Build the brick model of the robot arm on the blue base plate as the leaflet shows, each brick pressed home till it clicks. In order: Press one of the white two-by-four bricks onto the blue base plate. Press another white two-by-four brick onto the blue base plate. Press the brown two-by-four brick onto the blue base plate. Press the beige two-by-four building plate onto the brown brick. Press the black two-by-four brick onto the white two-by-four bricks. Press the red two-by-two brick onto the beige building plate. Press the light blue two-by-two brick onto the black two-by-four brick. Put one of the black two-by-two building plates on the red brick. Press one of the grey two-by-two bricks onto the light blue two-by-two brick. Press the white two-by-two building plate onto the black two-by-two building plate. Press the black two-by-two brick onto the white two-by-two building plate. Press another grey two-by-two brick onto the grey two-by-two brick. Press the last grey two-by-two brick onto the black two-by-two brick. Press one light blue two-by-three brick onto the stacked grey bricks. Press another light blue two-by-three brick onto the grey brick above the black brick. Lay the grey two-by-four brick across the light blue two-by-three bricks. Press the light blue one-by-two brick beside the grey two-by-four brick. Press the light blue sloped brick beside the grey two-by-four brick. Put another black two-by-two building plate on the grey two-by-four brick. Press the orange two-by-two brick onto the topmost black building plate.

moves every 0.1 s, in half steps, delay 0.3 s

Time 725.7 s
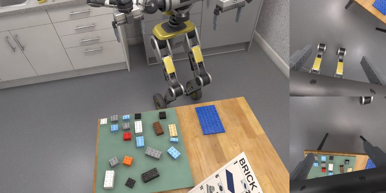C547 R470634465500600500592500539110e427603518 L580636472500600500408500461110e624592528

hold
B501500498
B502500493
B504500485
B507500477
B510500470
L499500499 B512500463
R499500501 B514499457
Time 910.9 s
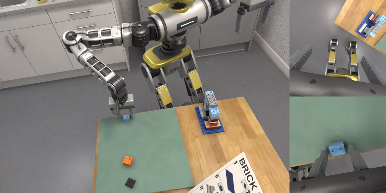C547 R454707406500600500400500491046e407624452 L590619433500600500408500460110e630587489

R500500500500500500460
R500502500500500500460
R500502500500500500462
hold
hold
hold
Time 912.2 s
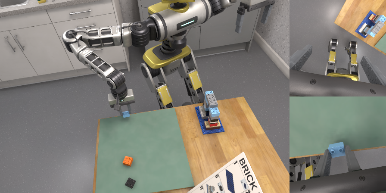C547 R458693405500600500405500468030e406624454 L590619433500600500408500460110e631587489

R559466488501446499500
R559474488501446499500
R557478486500448500500
R557482486500448500500
R556484488500448500500
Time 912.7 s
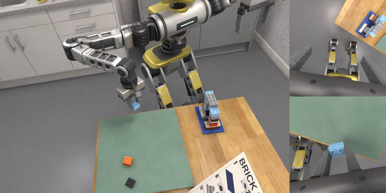C547 R471681402500600500430500429030e410628437 L590619433500600500408500460110e630587489

R556486488500448500500
R554488489500446500500
R554492489500446497500
R554492489500448497500
R554492489500448500500
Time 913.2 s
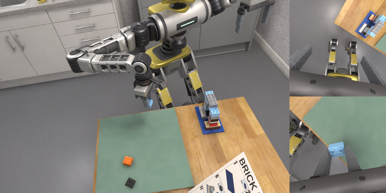C547 R487677399499600500473500404030e420631419 L590619433500600500408500460110e630587489

R554492489500448500500e550500451
R553492488500448500500e549496456
R553492488499446499500
R554492489500446500500
R554492489500448500500
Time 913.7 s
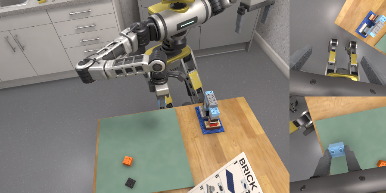C547 R503674396500600500528500404030e433632406 L590619433500600500408500460110e630587489

R557492489500448500500
R559492488499448499500
R560490487499448499500
R560490487500446500500
R563490487500446500500
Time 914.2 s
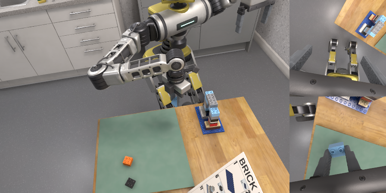C547 R519672393500600500572500430030e448633396 L590619433500600500408500460110e630587489

R567490486500448500500e568492480
R573490486499448499500e569474484 Le501500501
R577492485499448499500e567472488
R575496485499454499500e570486491
R567502486500460500500e565494495
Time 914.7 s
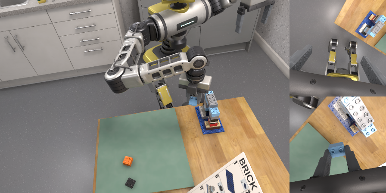C547 R535670389500600501595501469030e467630391 L590619433500600500408500460110e630587489

R547512490500472500500e544502498
R527518495499484499500
R511516498499492499500
R503512500
R500508500
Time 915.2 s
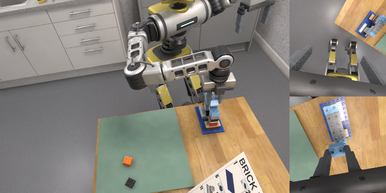C547 R552671386500600500600500506030e481629390 L590619433500600500408500460110e630587489

R500506500
hold
hold
hold
R499504496
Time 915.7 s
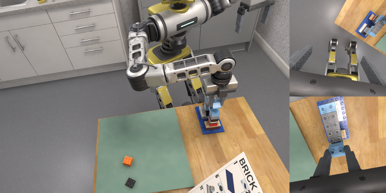C547 R553673386500600500600500507030e481630390 L590619433500600500408500460110e630587489

R499508493
R499514496
R500518500
R500516503
R501514501
R500510500
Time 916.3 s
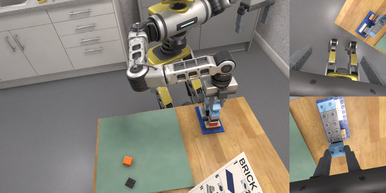C547 R553676385500600500600500507030e481631390 L590619433500600500408500460110e630587489

R500510500
R500508500
R500508500
R500512500
R500516500
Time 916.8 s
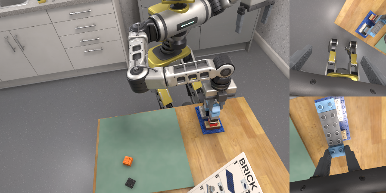C547 R553679385500600500600500507030e481633390 L590619433500600500408500460110e630587489

R500518500
R500516500
hold
hold
R500510500
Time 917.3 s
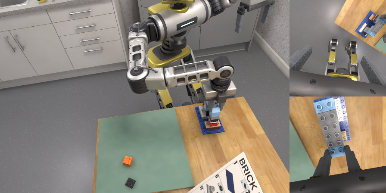C547 R553680385500600500600500507030e481633390 L590619433500600500408500460110e630587489

R500504500
R500500500
R500496500
hold
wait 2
R500500500
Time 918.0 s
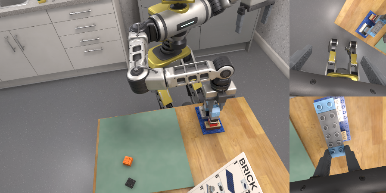C547 R553680385500600500600500507030e481633390 L590619433500600500408500460110e630587489

R500504500501500501510
R500504500501500501509
hold
hold
R500496500
R500476500
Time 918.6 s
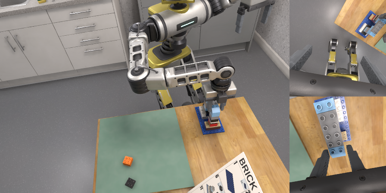C547 R553680385499600500600501507039e481633390 L590619433500600500408500460110e630587489

R495456497
R469454480499504499500
R439466461500510500507
R421490450501512499500
R417510445500512500500
R414522445500514500500
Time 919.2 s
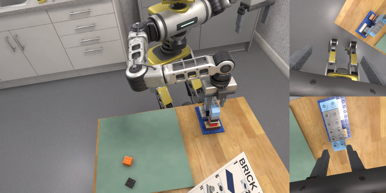C547 R548672382500600500600500505039e476629390 L590619433500600500408500460110e630587489

R414526445501514501500
R415526444500516500500
R417526445499518501500
R415526447499518501500
R415526447500516500500
